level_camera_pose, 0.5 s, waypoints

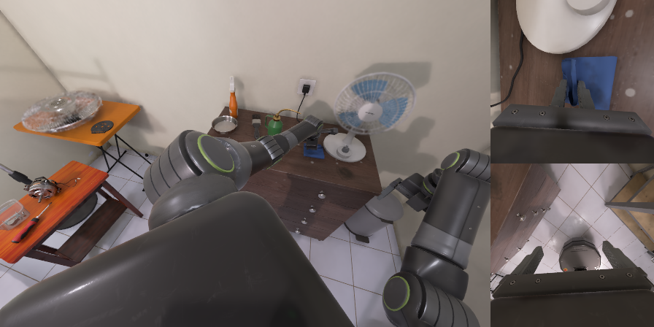R 456 489 217, 0 100 0, 48 0 -88, 110. L 351 640 649, 36 88 31, -21 40 -89, 20. Camera 1468, 0 77 64, 100 0 0
R614622304500600500548500412110 L588660412536588531479540411020

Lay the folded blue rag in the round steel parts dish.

L587654410536588531479541411024
